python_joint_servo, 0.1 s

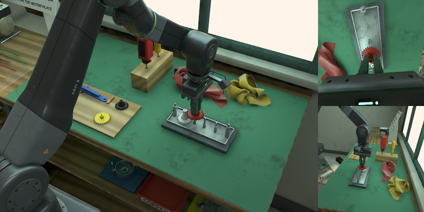R joints 12 52 77 0 52 84, 594 -182 90, 0 0 -100, -99 11 0, 12. Torso joints 493. Base. Camera -141 -452 826, 64 35 -68, 47 -88 -1
arm.servo_j([0.212, 0.900, 1.337, -0.001, 0.901, 1.469])
arm.gripper.move(0.012)
torso.move(0.493)
base.move(0.000, 0.000, 0.000)

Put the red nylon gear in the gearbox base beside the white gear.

arm.servo_j([0.213, 0.911, 1.336, 0.001, 0.893, 1.467])
arm.gripper.move(0.000)
